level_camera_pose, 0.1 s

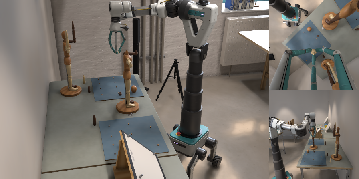R -123 750 1951, 0 100 0, -87 -1 -49, 16, tips 0 -17 199, 12 5 199, -12 5 199. Base. Camera 1050, 0 47 88, 100 0 0
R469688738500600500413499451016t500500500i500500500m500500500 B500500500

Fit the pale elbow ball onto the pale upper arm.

R470684738500600500413500451001t501513496i486490494m511492496
